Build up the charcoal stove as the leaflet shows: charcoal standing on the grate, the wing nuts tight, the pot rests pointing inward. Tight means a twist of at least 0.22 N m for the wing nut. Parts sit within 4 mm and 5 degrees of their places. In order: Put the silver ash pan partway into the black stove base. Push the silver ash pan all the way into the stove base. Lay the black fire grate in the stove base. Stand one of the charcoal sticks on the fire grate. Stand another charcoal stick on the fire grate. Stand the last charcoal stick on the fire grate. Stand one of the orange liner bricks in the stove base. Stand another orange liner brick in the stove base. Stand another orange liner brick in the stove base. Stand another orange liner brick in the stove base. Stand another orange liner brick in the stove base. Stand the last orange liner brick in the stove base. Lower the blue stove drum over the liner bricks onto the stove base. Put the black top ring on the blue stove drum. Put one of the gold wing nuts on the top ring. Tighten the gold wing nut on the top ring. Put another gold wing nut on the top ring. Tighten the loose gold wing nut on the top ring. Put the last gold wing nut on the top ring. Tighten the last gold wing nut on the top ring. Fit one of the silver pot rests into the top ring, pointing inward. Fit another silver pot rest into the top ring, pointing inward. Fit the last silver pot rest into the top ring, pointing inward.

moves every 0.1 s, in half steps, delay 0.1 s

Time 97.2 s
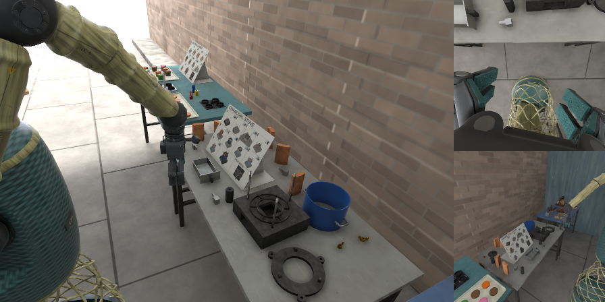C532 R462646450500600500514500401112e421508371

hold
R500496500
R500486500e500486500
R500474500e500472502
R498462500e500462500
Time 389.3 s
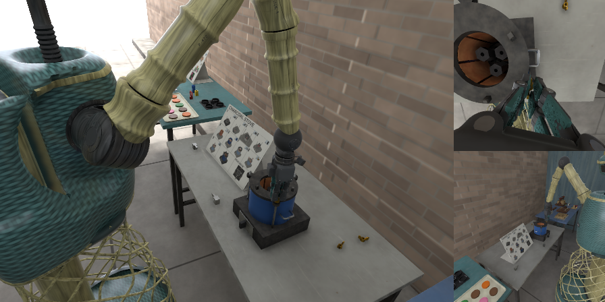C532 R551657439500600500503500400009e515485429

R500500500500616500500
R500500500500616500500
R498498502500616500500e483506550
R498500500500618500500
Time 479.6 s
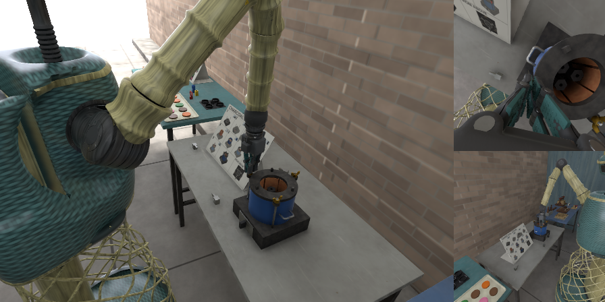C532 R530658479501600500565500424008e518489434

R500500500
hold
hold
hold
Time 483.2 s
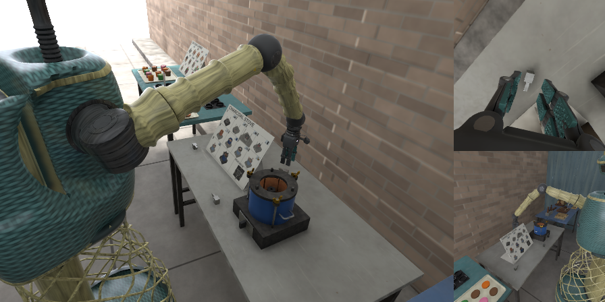C532 R584691546500600501443501418042e530547481

R500532502498498500500
R500552502
R500562502e510552508
R500558500e510548504
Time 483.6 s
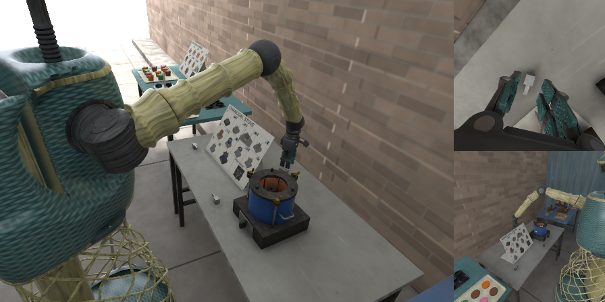C532 R584698547500600500444500417042e531553483

R500546498e506538504
R498532500
R496522500
R498510502
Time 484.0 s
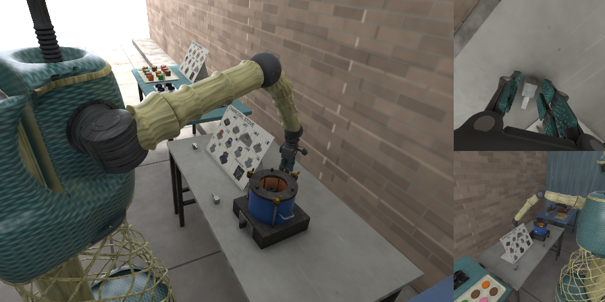C532 R584709547500600500444500417042e532563484

hold
hold
R500498500500500500467
hold
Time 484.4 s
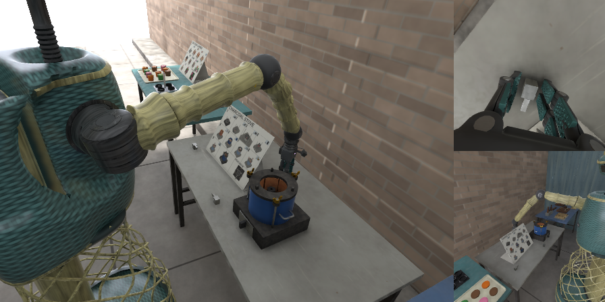C532 R584710547500600500444500417042e532563484

hold
hold
hold
hold
R500480500
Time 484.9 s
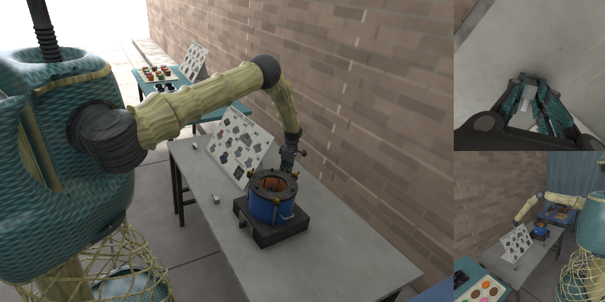C532 R584710547500600500444500417022e532563484

R498456500
R498428500
R496410496
R498392486
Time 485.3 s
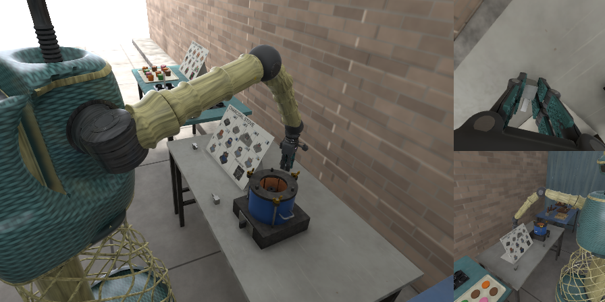C532 R584699547500600500444500417022e532556483

R496384470e493398460
R493382452e493392448
R491388440e489394442
R487404426498498500500e489402438
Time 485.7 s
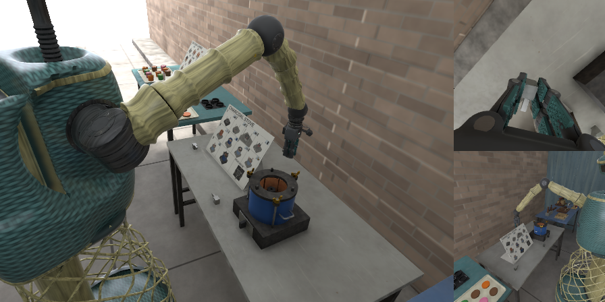C532 R582672537501600501444501417022e528528472

R483418412e489406432
R481436394e491414424
R482450384498498502500e493426422
R480458382
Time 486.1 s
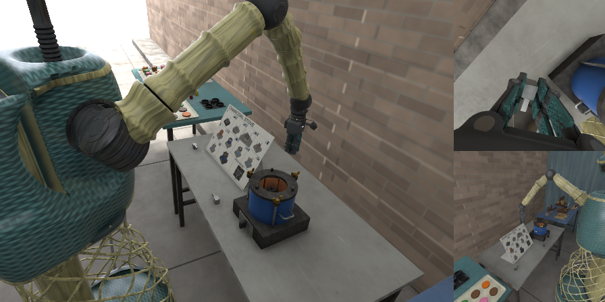C532 R579658519501600500445501417022e526512460

R480462382
R478464382498498502500
R478466380
R478474378e491454414
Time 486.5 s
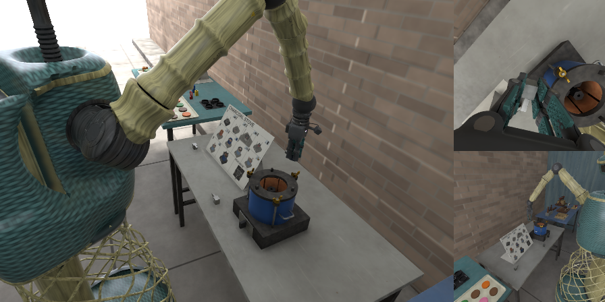C532 R574650493501600500446501416022e524498442

R478486378e493464416
R480496386498498500500
R481502402
R483510422
